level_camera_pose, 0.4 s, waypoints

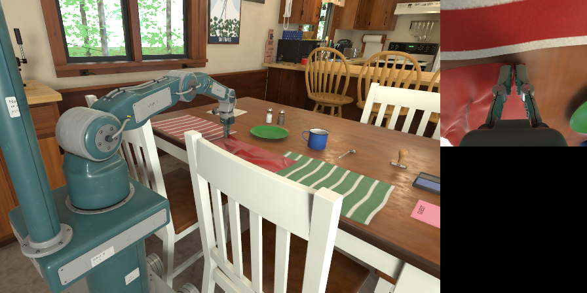R 47 454 1218, 5 99 9, 73 -10 68, 5. Base. Camera 1232, 1 39 92, 100 -3 0
R512614554505599509573490568005 B500500500

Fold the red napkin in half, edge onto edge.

R513613556507599512572486568019
